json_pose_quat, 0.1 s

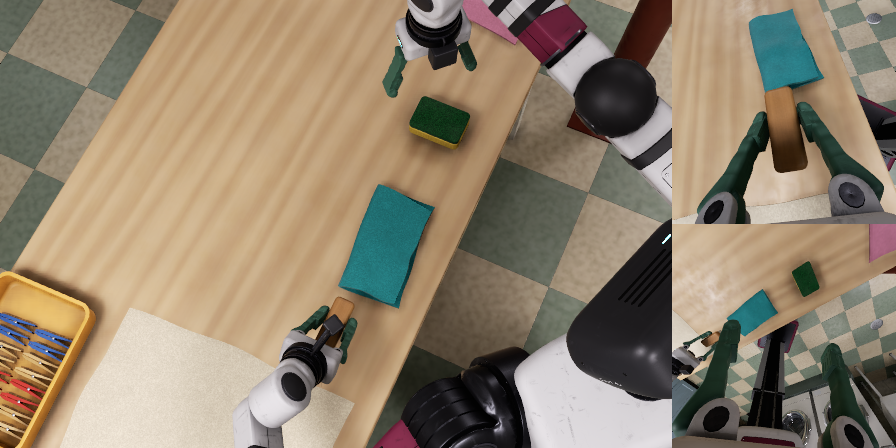R 524 59 1212, 0 0 -100, 0 -100 0, 100. L 299 296 928, 51 -50 -70, -70 -71 0, 33. Camera 5 299 2216, 33 -4 -94, -32 -94 -7
{"right": {"position": [0.524, 0.059, 1.212], "rotation": [0.001, -1.000, 0.000, -0.001], "gripper": 0.100}, "left": {"position": [0.299, 0.296, 0.928], "rotation": [0.148, 0.853, -0.350, 0.357], "gripper": 0.033}}

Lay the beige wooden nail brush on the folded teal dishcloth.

{"left": {"position": [0.300, 0.295, 0.940], "rotation": [0.149, 0.852, -0.350, 0.359], "gripper": 0.025}}
